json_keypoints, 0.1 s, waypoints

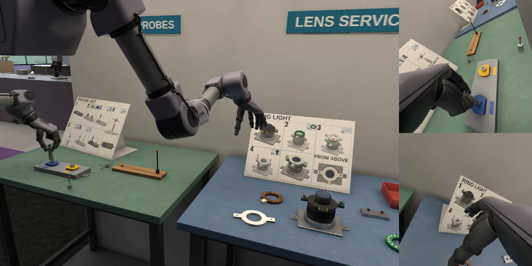R 585 -428 1120, 7 3 -100, 91 -41 5, 96, tips 15 -12 123, 26 105 124, 5 106 125, -16 106 122, -40 102 103. L 388 412 982, 0 1 -100, -65 76 1, 10, tips 16 -33 124, 21 -59 125, 5 -58 125, -12 -43 56, -28 -40 51. Base. Camera -449 -623 1399, 90 34 -28, 36 -93 2
{"right": {"points": [576.4, -430.6, 1239.5, 531.9, -403.6, 1116.9, 637.3, -451.5, 1122.8], "thumb": [15.0, -12.0, 123.1], "index": [25.9, 105.4, 124.4], "middle": [5.0, 106.3, 125.3], "ring": [-16.1, 106.2, 121.7], "little": [-39.7, 102.0, 103.2]}, "left": {"points": [388.6, 410.4, 1101.9, 378.5, 422.9, 982.1, 397.9, 400.2, 981.8], "thumb": [16.1, -33.5, 123.8], "index": [21.5, -58.7, 125.2], "middle": [5.0, -58.0, 125.0], "ring": [-11.8, -42.7, 55.9], "little": [-27.8, -40.4, 50.5]}, "base": [0.0, 0.0, 0.000]}

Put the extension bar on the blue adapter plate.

{"right": {"points": [576.3, -431.0, 1239.6, 531.7, -403.8, 1117.0, 637.2, -451.7, 1122.9]}, "left": {"points": [389.2, 412.4, 1102.1, 387.6, 422.1, 982.1, 389.9, 402.2, 982.1], "thumb": [16.3, -48.4, 118.8], "index": [20.5, -50.9, 123.2], "middle": [5.0, -51.9, 122.6], "ring": [-11.6, -42.7, 55.8], "little": [-27.4, -39.7, 51.1]}, "base": [-0.2, 0.0, 0.000]}
